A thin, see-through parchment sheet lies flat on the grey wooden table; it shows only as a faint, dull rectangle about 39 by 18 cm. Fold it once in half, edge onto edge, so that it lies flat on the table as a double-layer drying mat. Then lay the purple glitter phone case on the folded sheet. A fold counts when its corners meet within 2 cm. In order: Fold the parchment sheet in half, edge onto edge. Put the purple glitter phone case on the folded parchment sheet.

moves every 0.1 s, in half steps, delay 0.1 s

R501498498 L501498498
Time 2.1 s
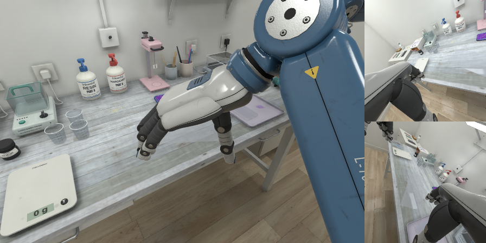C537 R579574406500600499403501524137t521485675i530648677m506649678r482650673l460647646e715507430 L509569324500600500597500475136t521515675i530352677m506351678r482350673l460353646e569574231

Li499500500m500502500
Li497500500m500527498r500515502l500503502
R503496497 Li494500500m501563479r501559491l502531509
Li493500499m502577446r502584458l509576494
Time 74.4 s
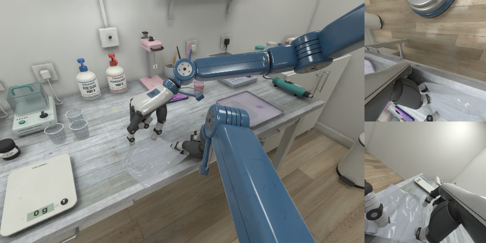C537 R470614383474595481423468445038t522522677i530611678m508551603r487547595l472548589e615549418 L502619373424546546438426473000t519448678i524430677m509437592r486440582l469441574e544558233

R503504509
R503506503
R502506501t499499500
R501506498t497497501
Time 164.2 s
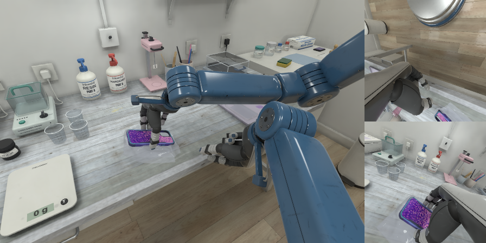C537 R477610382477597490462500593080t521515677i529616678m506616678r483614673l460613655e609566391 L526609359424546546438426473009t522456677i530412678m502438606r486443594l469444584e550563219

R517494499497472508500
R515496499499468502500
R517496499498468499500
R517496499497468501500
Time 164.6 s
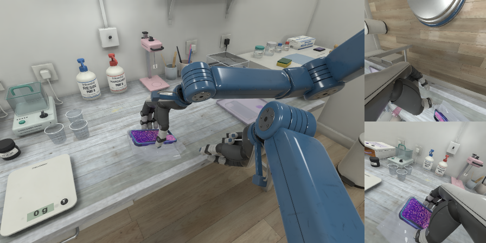C537 R479609381475596484445499583080t521515677i529616678m506616678r483614673l460613655e618564400 L526609359424547546438426473009t522456677i530412678m502438606r486443594l469444584e550564219

R516496501497468501500
R516498501500468500500
R513496500500466500500e516470547
R511498498498466499500e512468546
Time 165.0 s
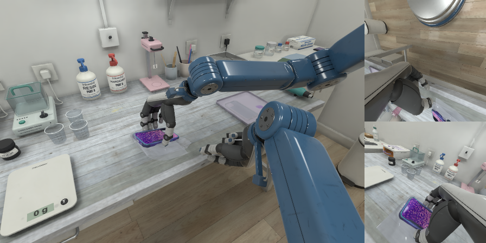C537 R483609381479595479427500569080t521515677i529616678m506616678r483614673l460613655e624560408 L526609359424547546438426473009t522456677i530412678m502438606r486443594l469444584e550563219

R509496499498468499500e507468540
R507496498498472499500e504472533
R504496499499476502500
R503498497499480502500
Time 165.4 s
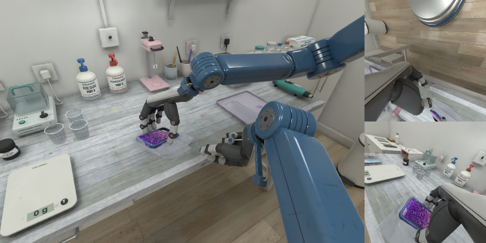C537 R484608381485595474414500551080t521515677i529616678m506616678r483614673l460613655e627554417 L526609359424547546438426473009t522456677i530412678m502438606r486443594l469444584e550563219

R503498499500484500500
hold
hold
hold
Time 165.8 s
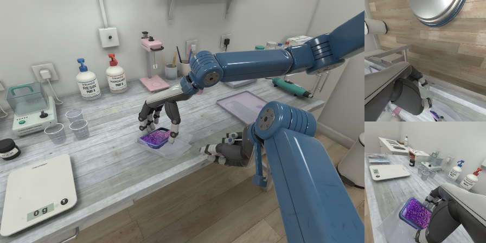C537 R484609381487595473410500543080t521515677i529616678m506616678r483614673l460613655e627551420 L526609359424547546438426473009t522456677i530412678m502438606r486443594l469444584e550564219

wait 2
R497500491507500498500
R494506481515500494500
R490512473520500490500
R490514473523500489500
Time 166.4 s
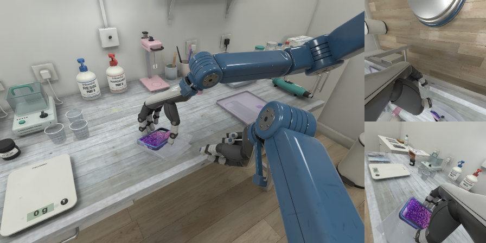C537 R484609380488597477410500543080t521515677i529616678m506616678r483614673l460613655e625552419 L526609359424547546438426473009t522456677i530412678m502438606r486443594l469444584e550564219

R490514473523500489500
R491514476523500489500
R492518478523500489500
R494518481522500491500
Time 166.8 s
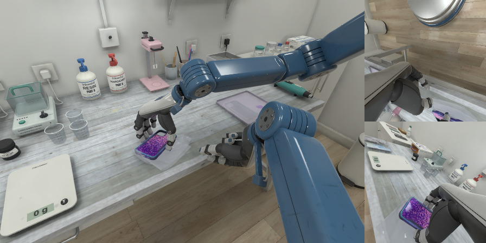C537 R482613376496600492410500544080t521515677i530616678m506616678r483614673l460613655e616554413 L526609359424547546438426473009t522456677i530412678m502438606r486443594l469444584e550564219

R497516484515498494500
R500514494
hold
R503502499
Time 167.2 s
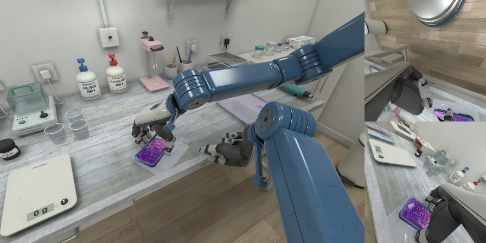C537 R481617374501600503410500543080t521515677i529616678m506616678r483614673l460613655e611555408 L526609359424547546438426473009t522456677i530412678m502438606r486443594l469444584e550564219

Lr499500500
hold
hold
R503498505e492494504 L503496492496512507500
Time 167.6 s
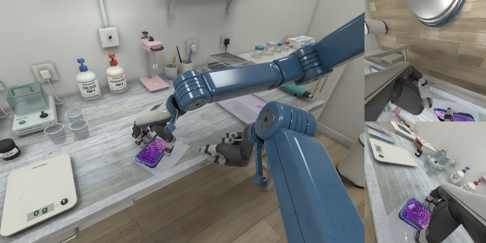C537 R481618374501600503410500543080t521515677i529616678m506616678r483614673l460613655e611556408 L526609359424547546438426473009t522456677i530412678m502438606r485443594l469444584e550564219

R502498511e496492507 L504492487492522512500
R502498520e499492510 L504490480489530515500
R504498520500500500500 L506490481489534515500r501500500
R505498523 L504490480488534517500
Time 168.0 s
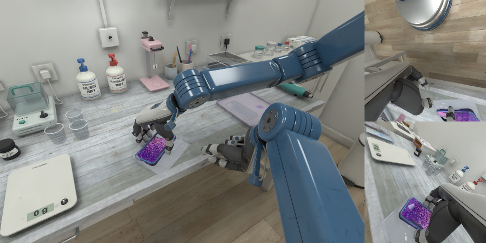C537 R481618377501600503410500543080t521515677i529616678m506616678r483614673l460613655e611554410 L527608357428543555442420487009t522456677i530412678m502438606r485443594l469444584e546560216

R505498523 L503490480488534517500
R505498523 L504490480488534517500
R503498522 L500490481488534517500
R502498518 L500490481488534517500e458456488
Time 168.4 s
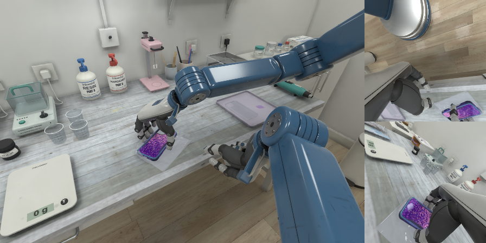C537 R482618382501600503410500543080t521515677i529616678m506616678r483614673l460613655e613553412 L528606354438540568452413508009t522456677i530412678m502438606r486443594l469444584e538554212

R502498513 L501490479488534517500
R504498508 L501490479487534519500
L500492481488534517500
L498492480488532517500
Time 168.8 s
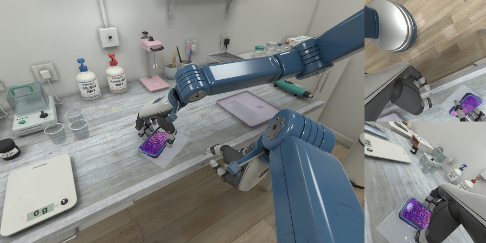C537 R482618385501600503410500543080t521515677i529616678m506616678r483614673l460613655e614552414 L529604351451539578468409525009t522456677i530412678m502438606r486443594l469444584e531546208

R501498498 L498492480488532517500
L500490481488534517500
L498490480488534517500e464450494
L496492480488534517500
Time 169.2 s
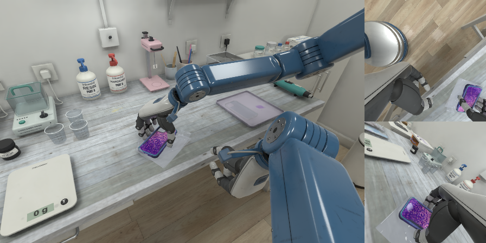C537 R482618385501600503410500543080t521515677i529616678m506616678r483614673l460613655e614552414 L529603348466540585487409538009t522456677i530412678m502438606r486443594l469444584e525538206

L496492480488534517500
L498492480487534519500
L498492482487534519500
L498494482486534516500
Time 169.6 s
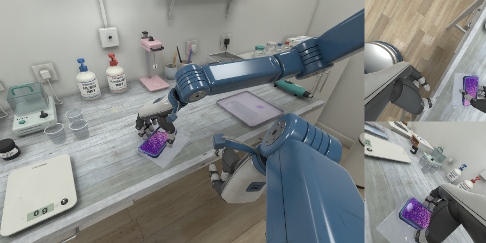C537 R482618385501600503410500543080t521515677i529616678m506616678r483614673l460613655e614552414 L530602344482544588510412547009t522456677i530412678m502438606r486443594l469444584e518528204

L496492482486532516500
L496492482488532517500e473446504
L498494482488534517500e475448504
L495494484488534517500e477450505
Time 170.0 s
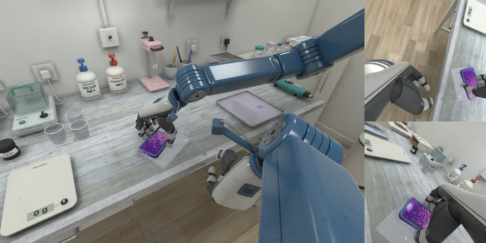C537 R482618385501600503410500543080t521515677i529616678m506616678r483614673l460613655e614552414 L529601341497551586532419549009t522456677i530412678m502438606r486443594l469444584e513519204

L497494484488534517500
L494492485488534517500
L497494484487534519500
L496494486487534519500
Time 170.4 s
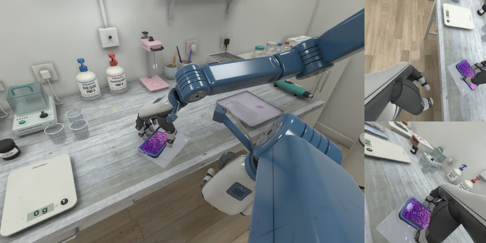C537 R482618385501600503410500543080t521515677i529616678m506616678r483614673l460613655e614552414 L529601338511558580553428545009t522456677i530412678m502438606r486443594l469444584e509509204

L496496486488534517500
L494496487488534517500
L494496485488534517500e485450518
L496494488488534517500e486450523
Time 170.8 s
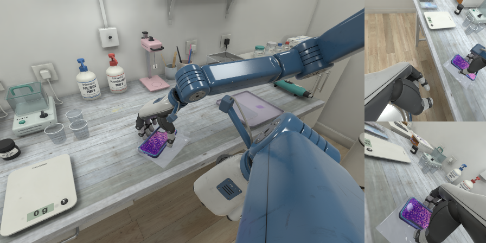C537 R482618385501600503410500543080t521515677i529616678m506616678r483614673l460613655e614552414 L528601335521567571572440535009t522456677i530412678m502438606r486443594l469444584e506501206

L496496488488532517500e488454523
L496498488487532519500
L496496488487534519500
L496496488488534517500
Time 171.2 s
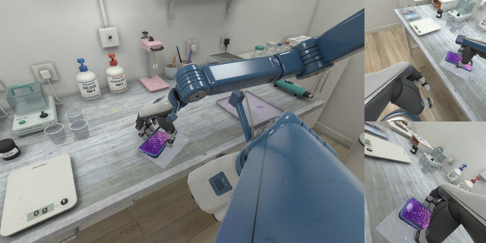C537 R482618385501600503410500543080t521515677i529616678m506616678r483614673l460613655e614552414 L528601332528576559585452521009t522456677i530412678m502438606r486443594l469444584e504491210

L495498490488534517500
L494498492487534519500
L496498492487534519500e496476518
L496498492488534517500e498488506
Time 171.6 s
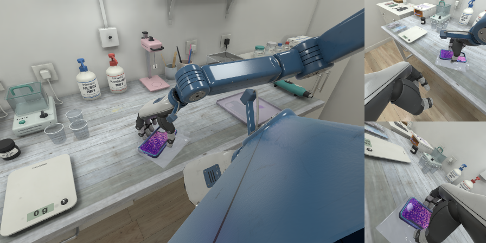C537 R482618385501600503410500543080t521515677i529616678m506616678r483614673l460613655e614552414 L526602330530584545594465502009t522456677i530412678m502438606r486443594l469444584e502483214

L497500491488534517500
L496500492488532517500e500498506
L497500495490532518500e501502504
L497502495490534518500e501502504
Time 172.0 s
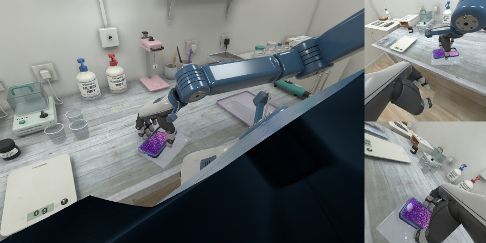C537 R482618385501600503410500543080t521515677i529616678m506616678r483614673l460613655e614552414 L525602328529591530595476482009t522456677i530412678m502438606r486443594l469444584e502480216

L495500496490534518500e500502500
L497502497488534517500e501500511
L497504495488534517500e500502506
L496502499490534518500e501506504
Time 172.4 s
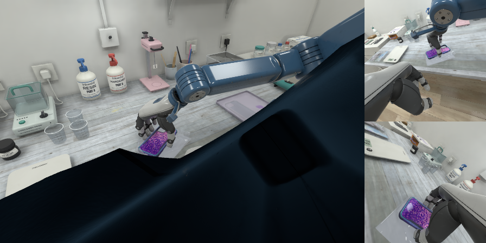C537 R482618385501600503410500543080t521515677i529616678m506616678r483614673l460613655e614552414 L524603327522596515591485460009t522456677i530412678m502438606r486443594l469444584e502480217

L497504497490532518500e500504506
L496502499490532518500e502510507
L496504499490532518500e501506509
L496506499490532518500e500498513
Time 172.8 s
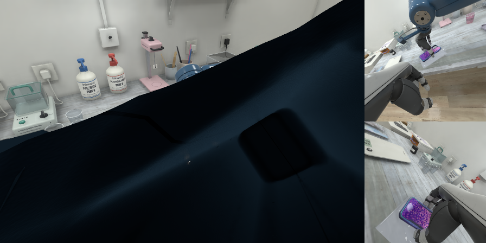C537 R482618385501600503410500543080t521515677i529616678m506616678r483614673l460613655e614552414 L522605326512599503580492441009t522456677i530412678m502438606r486443594l469444584e502481218

L496504501490528516500e500500513
L498500499495516509500
hold
hold
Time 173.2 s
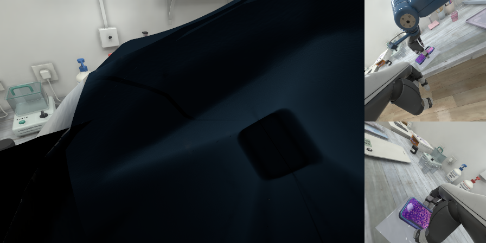C537 R482618385501600503410500543080t521515677i529616678m506616678r483614673l460613655e614552414 L521606326503600496570495429009t522456677i530412678m502438606r486443594l469444584e502481221

hold
Lt503503500i504498500m497501499r500502500l501501500
L503498499t503507501m496500502r499500502l501500502
Lt502508502i504496501l500500502
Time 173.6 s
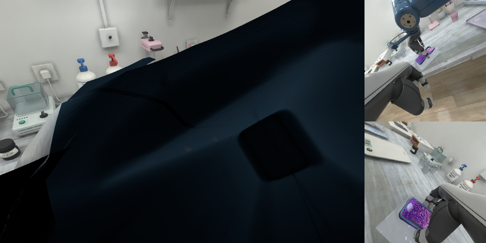C537 R482618385501600503410500543080t521515677i529616678m506616678r483614673l460613655e614552414 L521606326503600496570495429011t523457677i533411678m501439606r485443594l470445584e502481220

Lt501509501i503496501m498500502r499500502l500500502
Lt501509501i502496501m498500502r499500502l500500502
Lt501509501i502496501m499500502r499500502l500500502
Lt501509501i502496501m499500502r499500502
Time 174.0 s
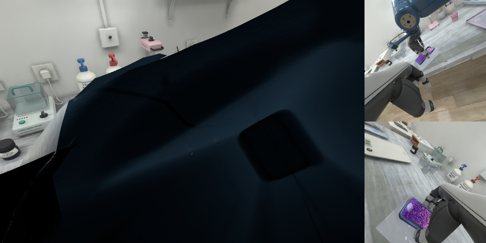C537 R482618385501600503410500543080t521515677i529616678m506616678r483614673l460613655e614552414 L521606326503600496570495429024t525468679i536407679m501439608r484443597l469445587e502481220

Lt501509501i501496501m500500502r499500502l500500502
Lt501509501i501496501m500500502r500500502
Lt501509500i501496501m500500502r500500502l500500502
Lt501509500i500496501m500499502r500500502l500500502
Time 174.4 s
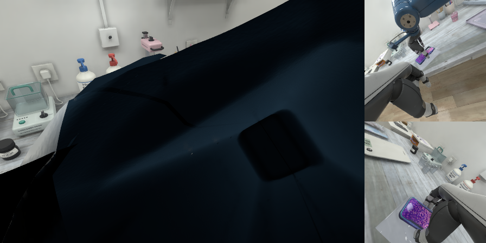C537 R482618385501600503410500543080t521515677i529616678m506616678r483614673l460613655e614552414 L521606326503600496570495429038t526480680i538402680m501439611r483443599l468445589e502481220

Lt501509500i500496501m500499502r500500502
Lt501507500i500495500
Lt521492500i501485500m501499508r500500503l500500501
Lt560455487i505456494m508482542r501495525l501501507
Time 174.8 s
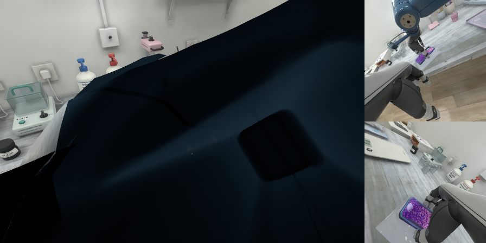C537 R482618385501600503410500543080t521515677i529616678m506616678r483614673l460613655e614552414 L521606326503600496570495429052t528490680i539396681m502438613r483444602l468445591e502481220

Lt574418463i507422474m514426564r500459561l496483540
Lt545396439i500421460m506362532r495387555l484429554
Lt493405438i496448466m499374494r491363512l472391525
Li494478481m493428473r493402479l479408493
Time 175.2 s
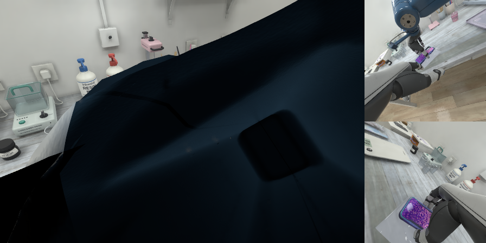C537 R482618385501600503410500543080t521515677i529616678m506616678r483614673l460613655e614552414 L521606326503600496570495429051t607393633i543310651m514331676r481367672l457403647e502481220

Lt480477485i497492492m494479484l492450474
Lt490494498m496490491r499488488l500484486
L502500501m498492492r499492492l500492492
L502510520501502498500m499494494
